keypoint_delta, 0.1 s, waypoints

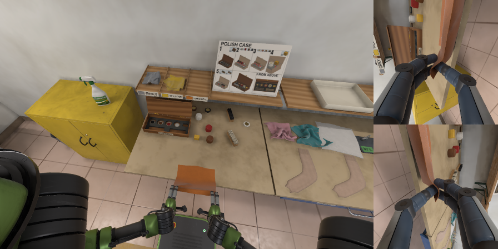R 148 891 176, 12 47 87, 7 -88 47, 0, tips 0 -5 146, 12 5 148, -12 5 148. L -68 892 207, 13 47 87, -7 88 -47, 0, tips 0 5 147, 12 -5 148, -12 -5 148. Base. Camera 1811, 0 80 60, 100 0 0

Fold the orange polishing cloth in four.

R500473482502490505501490504t500513494i500490496m500490495 L500472483502492505501491503t500486494i500512495m500511495 B499499500
